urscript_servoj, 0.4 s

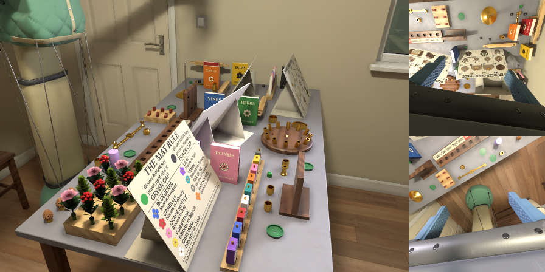R joints 84 37 -60 118 -82 115 -98, 635 -96 685, 0 0 -100, 0 -100 0, 110. L joints 79 75 -53 112 98 -115 38, 630 511 700, 0 0 -100, 0 100 0, 110. Torso joints 936. Base. Camera 1679 -1016 750, -48 74 -47, 84 54 0
servoj([1.4730, 0.6408, -1.0517, 2.0605, -1.4234, 2.0117, -1.7108]) # right
rq_move(0) # right
servoj([1.3844, 1.3071, -0.9285, 1.9629, 1.7051, -2.0114, 0.6694]) # left
rq_move(0) # left
set_torso([0.936])
set_base([0.000, 0.000, 0.0000])

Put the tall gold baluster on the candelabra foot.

servoj([1.4722, 0.6433, -1.0507, 2.0601, -1.4233, 2.0114, -1.7136]) # right
servoj([1.3859, 1.3042, -0.9285, 1.9628, 1.7048, -2.0134, 0.6723]) # left
set_base([0.008, -0.026, 0.1086])
